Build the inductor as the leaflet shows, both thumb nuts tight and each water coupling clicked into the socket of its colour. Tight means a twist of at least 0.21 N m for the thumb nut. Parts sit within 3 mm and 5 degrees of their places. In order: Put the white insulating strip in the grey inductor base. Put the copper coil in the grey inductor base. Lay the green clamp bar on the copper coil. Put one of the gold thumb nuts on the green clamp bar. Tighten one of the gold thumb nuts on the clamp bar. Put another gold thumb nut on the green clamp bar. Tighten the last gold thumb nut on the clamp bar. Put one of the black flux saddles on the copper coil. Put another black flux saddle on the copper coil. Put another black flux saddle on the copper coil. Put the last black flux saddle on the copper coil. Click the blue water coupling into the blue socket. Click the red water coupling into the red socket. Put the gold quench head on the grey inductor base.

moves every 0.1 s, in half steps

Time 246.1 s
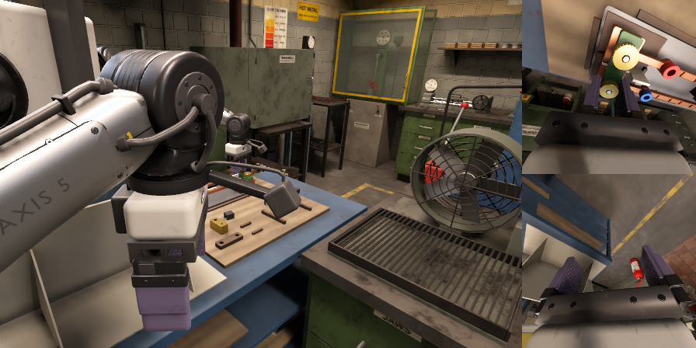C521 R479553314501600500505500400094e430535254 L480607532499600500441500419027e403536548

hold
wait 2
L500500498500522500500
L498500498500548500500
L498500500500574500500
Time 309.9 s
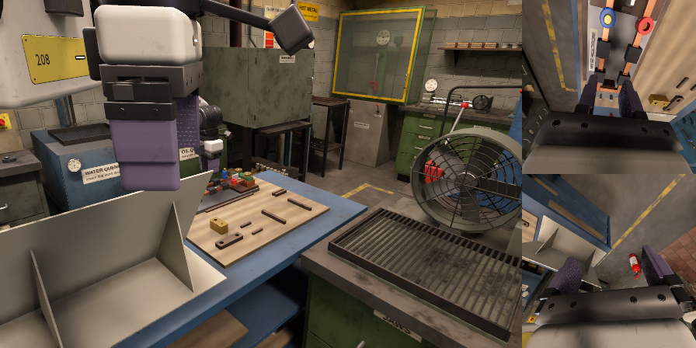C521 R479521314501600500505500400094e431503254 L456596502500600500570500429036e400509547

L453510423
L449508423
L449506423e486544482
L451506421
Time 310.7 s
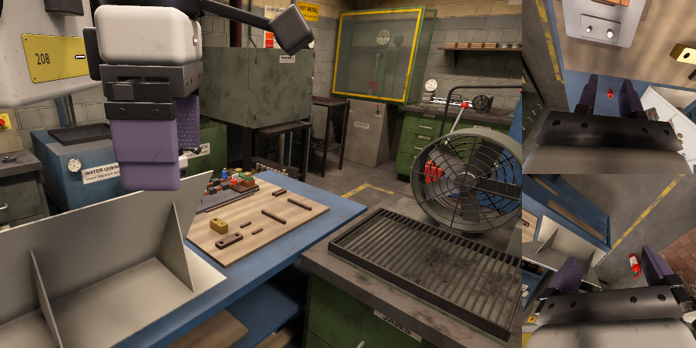C521 R479521314501600500505500400094e431502254 L433600468500600500570500429036e396530538

L451508423
L455508429
L461510438
L469516450
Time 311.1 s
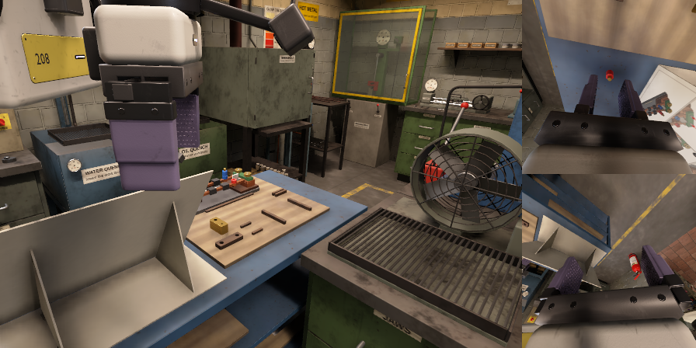C521 R479521314501600500505500400094e431502254 L424602454500600500570500429036e392542529

L476524460
L482534472
L486540482
L492538492
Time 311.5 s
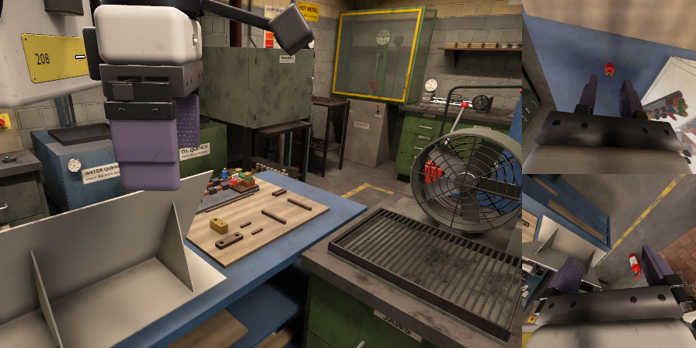C521 R479521314501600500505500400094e431502254 L420609448500600500570500429036e390549522

L498534498
L500534500
L500534500
L500532500
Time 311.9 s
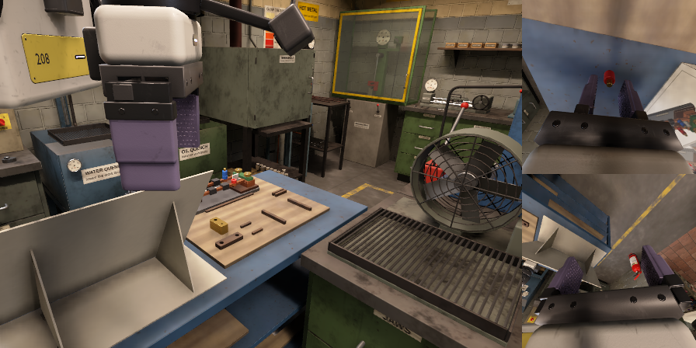C521 R479521314501600500505500400094e431502254 L420617448500600500570500429036e389550521

L502528500
L502522500
L500514500
L500506502
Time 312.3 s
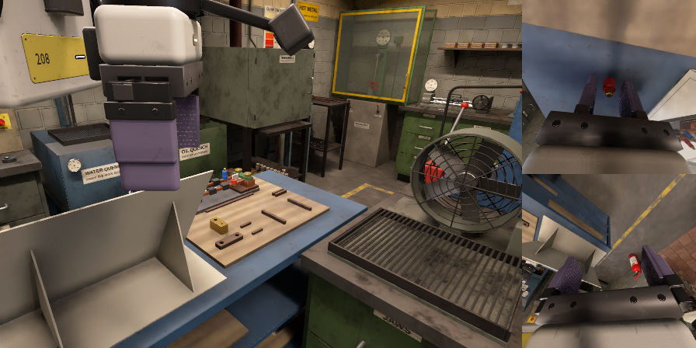C521 R479521314501600500505500400094e431502254 L420621448500600500570500429036e389551519

hold
hold
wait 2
L500502500500502500491
hold
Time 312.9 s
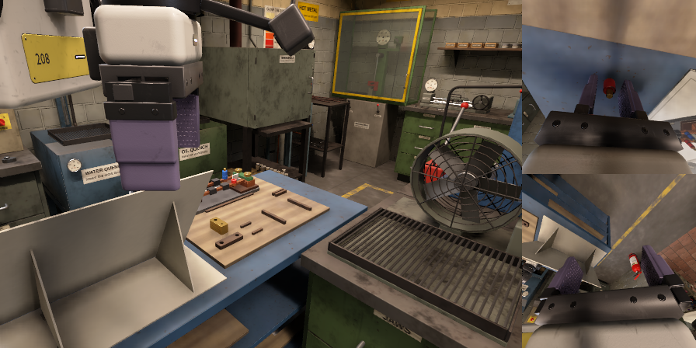C521 R479521314501600500505500400094e430502254 L421621448500600500570500428036e389551520

hold
hold
L500500500500500500469
hold
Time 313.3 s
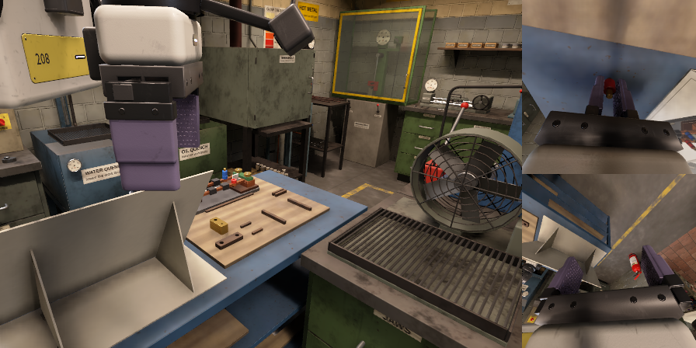C521 R479521314501600500505500400094e430502254 L421621448500600500570500428017e389551519

hold
hold
hold
L500496502
L500488502
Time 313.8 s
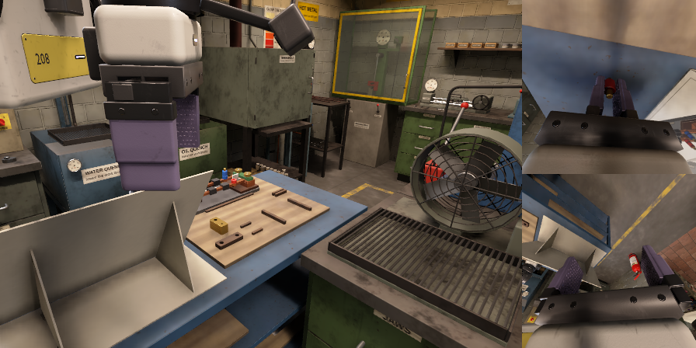C521 R479521314501600500505500400094e430502254 L421621448500600500569500428017e389551520

L500478500
L500470500
L500456500
L500446500
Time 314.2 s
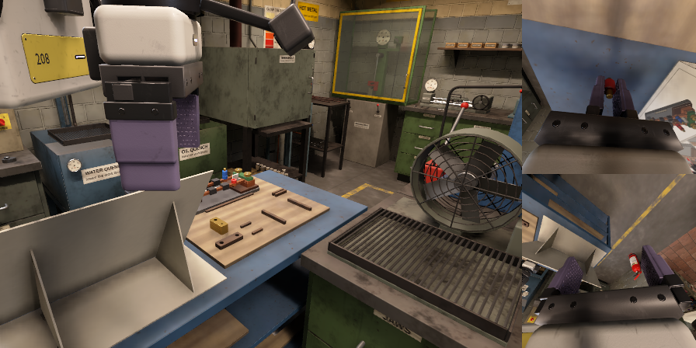C521 R479521314501600500505500400094e430502254 L421612448500600500569500428017e390550521

L500440502
L502438504
L508444510e504488512
L514454516
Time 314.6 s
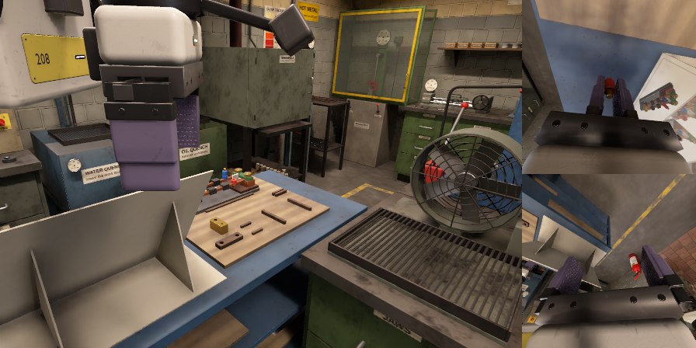C521 R479521314501600500505500400094e430502254 L422600450500600500570500428017e391547524

L524468526
L536480536
L545488549
L553494557
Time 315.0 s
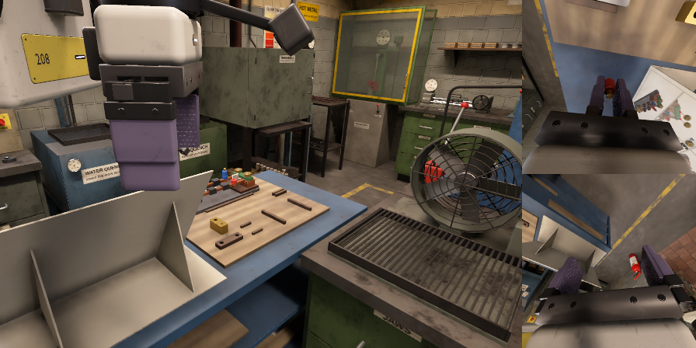C521 R479521314501600500505500400094e431502254 L430596458500600500569500428017e395540530

L559496565
L561496569
L561496573
L565498575500498500500
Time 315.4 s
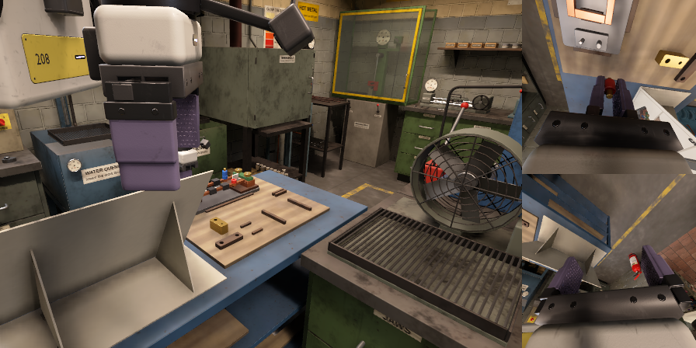C521 R479521314501600500505500400094e431502254 L443595474499600500570500428017e399529538

L563496571
L561496567
L561496569
L561496571
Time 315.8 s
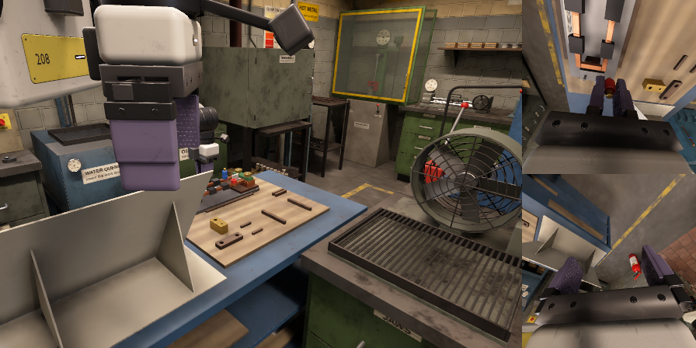C521 R479521314501600500505500400094e431502254 L457594489499600500570500429017e402521542

L559496571
L557498569
L551502561
L545504551
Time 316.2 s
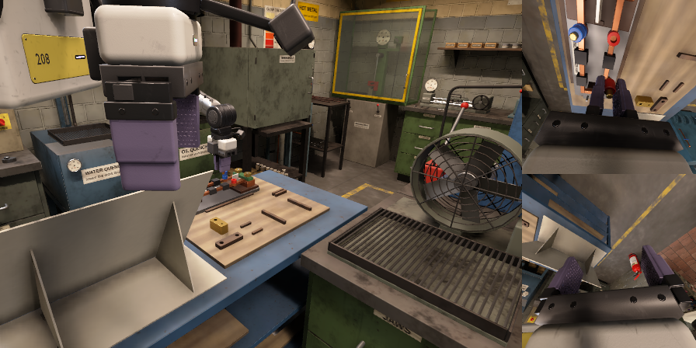C521 R479521314501600500505500400094e431502254 L469594503499600499570500429017e405517544

L538504542
L532502536
L524508526
L516516516
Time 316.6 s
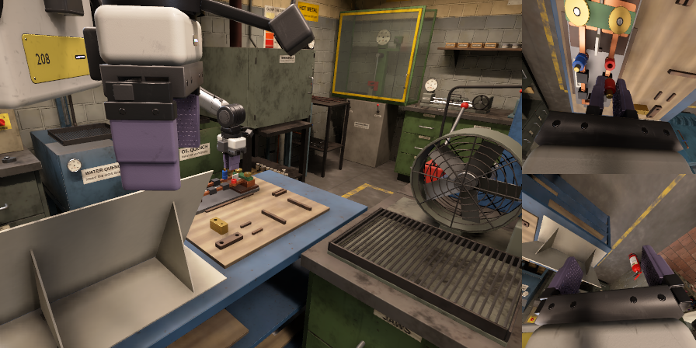C521 R479521314501600500505500400094e431502254 L476596510499600500570500429017e408518543

L506522508
L500522504
L500520502
L500514500
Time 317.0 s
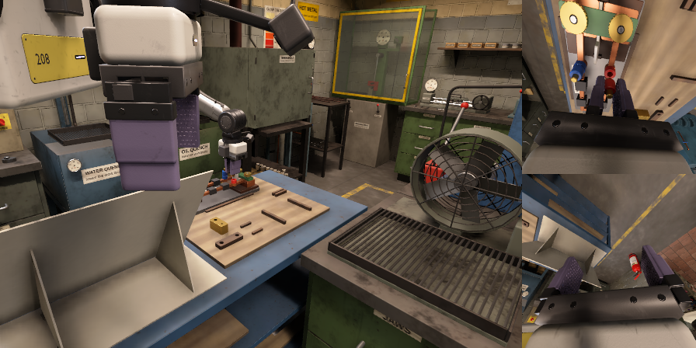C521 R479521314501600500505500400094e431502254 L476600511499600500570500429017e408521542

hold
hold
L500500500
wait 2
L502502502
L502504502
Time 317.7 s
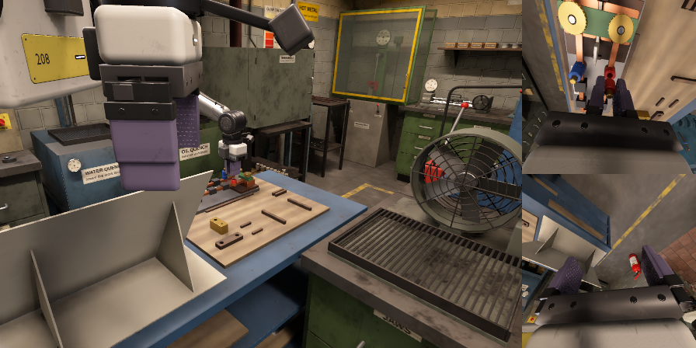C521 R479521314501600500505500400094e431502254 L476601511499600500570500429017e408521542

L502506500
L502508500
L502508500
L502510500
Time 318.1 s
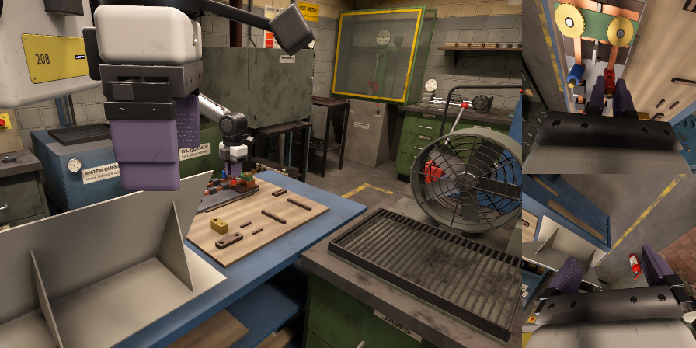C521 R479521314501600500505500400094e431502254 L477602511499600500570500429017e409522541

L500510500
L500508498
L502508498
hold
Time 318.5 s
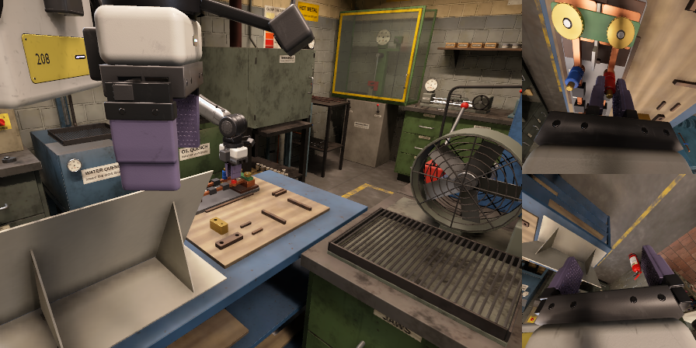C521 R479521314501600500505500400094e431502254 L477604511499600500570500429017e409523540

hold
L500504498
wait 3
L500506498
hold
L500510498
L500512498
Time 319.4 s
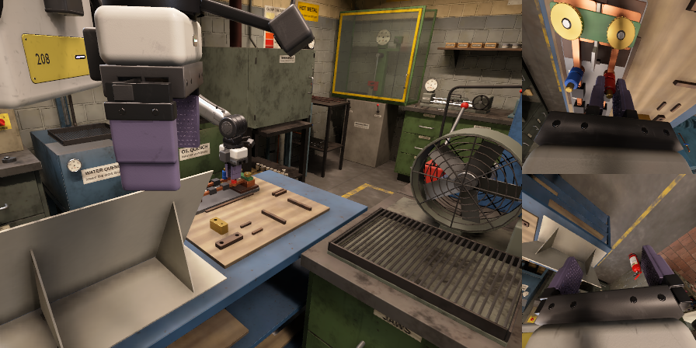C521 R479521314501600500505500400094e431502254 L477605511499600500570500429017e409524540

L500512498
L500512498
L500512498
L500512498
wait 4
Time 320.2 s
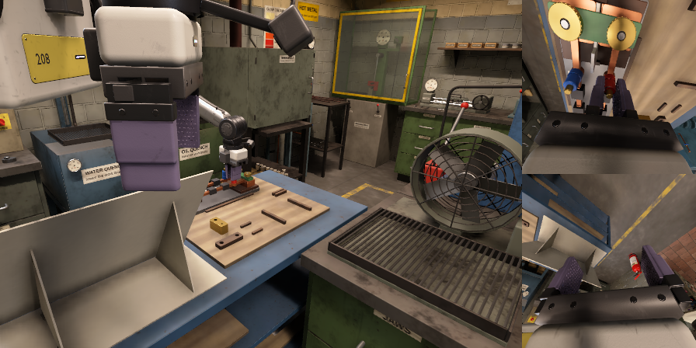C521 R479521314501600500505500400094e431502254 L477605511499600500570500429017e409524540

hold
L500510498
L500508498
L500506498
L500502498
L500500500
L500498500
L500496500
L500496498
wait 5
L500496498500500500514
L500496498500500500509
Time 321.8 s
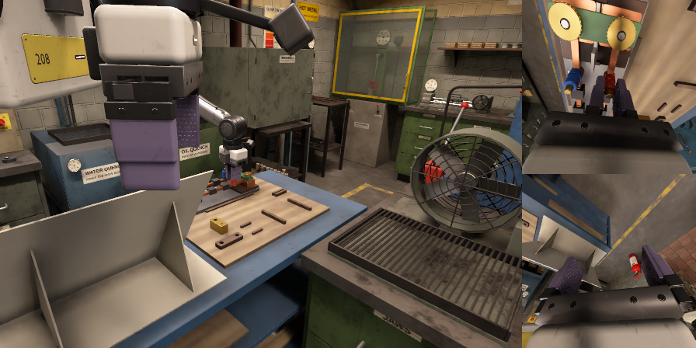C521 R479521314501600500505500400094e431502254 L477605511500600500570500429017e409524540

hold
L500496500
hold
hold
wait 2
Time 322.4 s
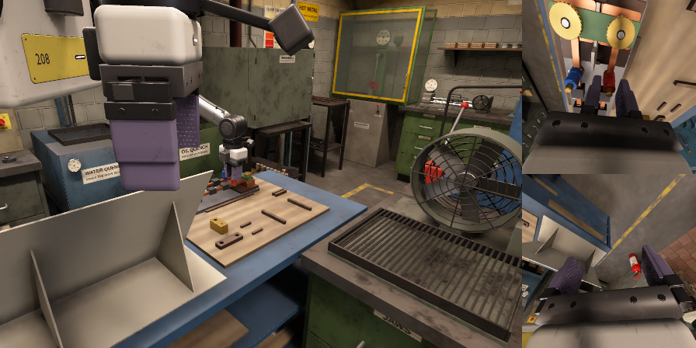C521 R479521314501600500505500400094e431502254 L477605511500600500570500429026e409524540

L498494500
L498488500
L498478500
L500468498500500500540
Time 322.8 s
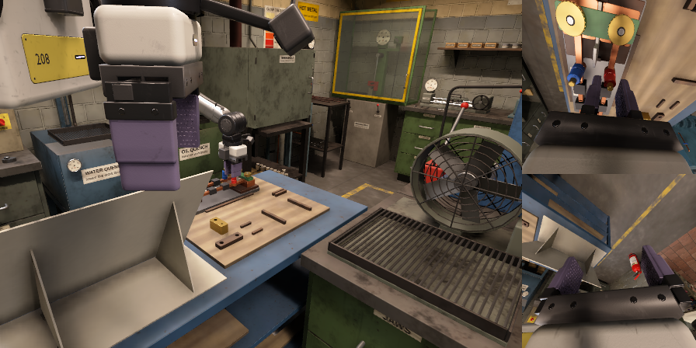C521 R479521314501600500505500400094e431502254 L476601511500600500570500429026e408522541

L500462494500500500540
L500466488500500500540
L500478476498500500540
L500490466498500500540
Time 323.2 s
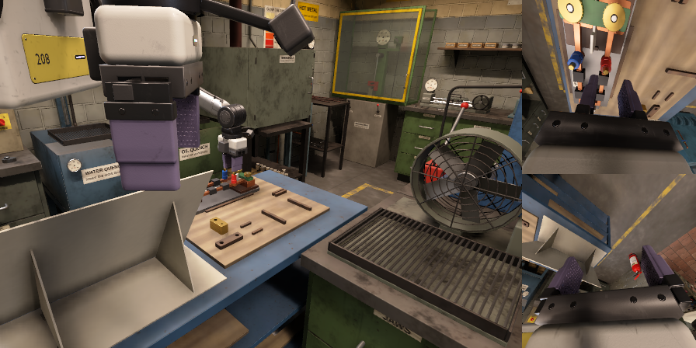C521 R479521314501600500505500400094e431502254 L476595507500600499570500429039e408519543

L497500454500500500536
L495506442
L491510428
L491510418500498502500
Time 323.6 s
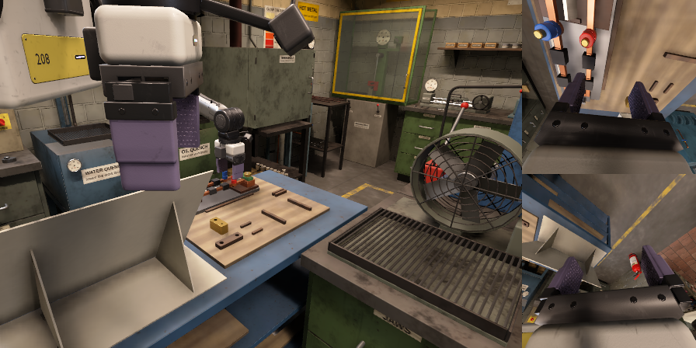C521 R479521314501600500505500400094e431502254 L475596493500600500570500429070e411525539

L491510412e516556464
L491512408
L491512406
L493510408
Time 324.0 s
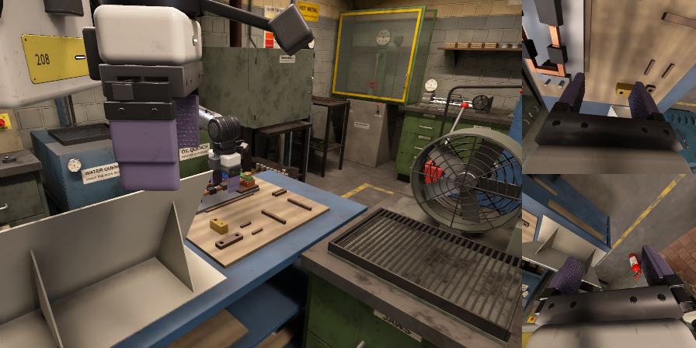C521 R479521314501600500505500400094e431503254 L473599473499600500571501429070e415537531

L493510414500498500500
L493512420
L495516430
L499522442
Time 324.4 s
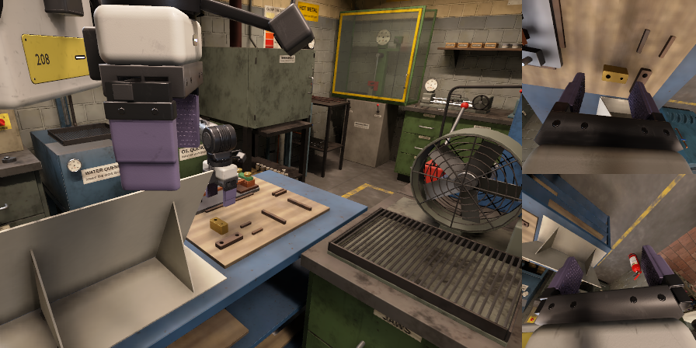C521 R479521314501600500505500400094e431503254 L471602456499600500571501430070e420547520

L498530460
L496536472
L494538486
L496536494
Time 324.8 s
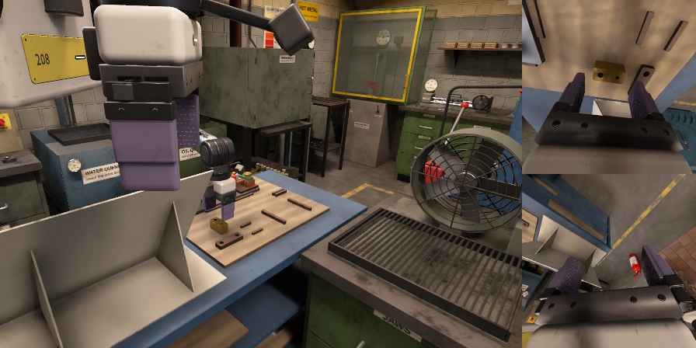C521 R479521314501600500505500400094e431503254 L471609451499600500571501430070e420552514

L498534500
L500534498
L500534498
L500532498
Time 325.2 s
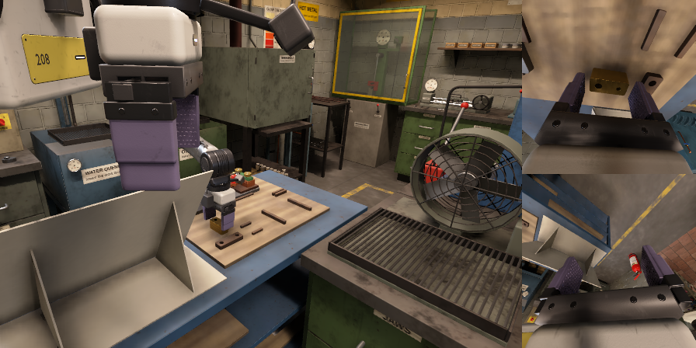C521 R479521314501600500505500400094e431503254 L471617451499600500571501430070e420554512

L500524500
L500516500
L500508500
hold
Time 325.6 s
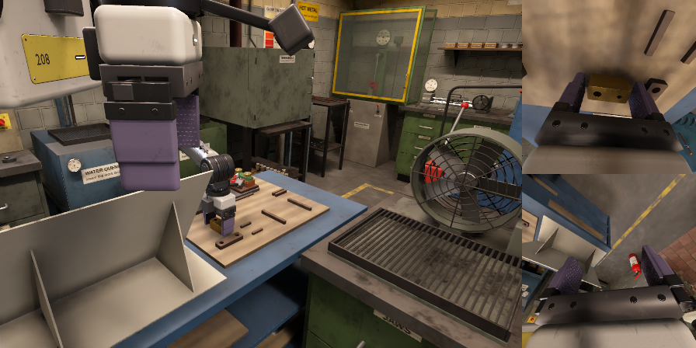C521 R479521314501600500505500400094e431503254 L471620451499600500571501430070e419555511

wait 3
L500500500500500498460
L500500500500500498460
L500500500500500500460
L500500500500500500460
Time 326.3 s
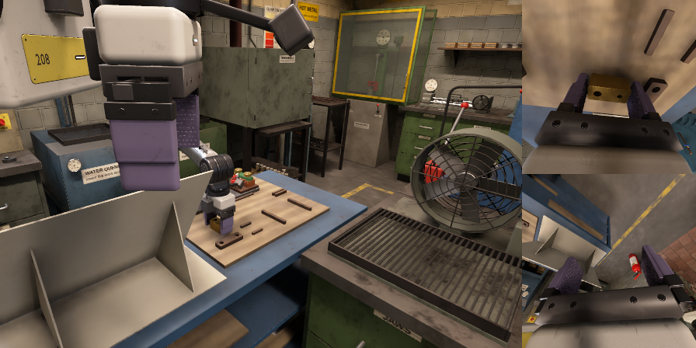C521 R479521314501600500505500400094e431503254 L470620451500600500571500430058e419555511

L500500500500500500460
L500500500500500500490
L500500500500500500490
L500500500500500500490
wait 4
L500498500
L502496502
L502490502
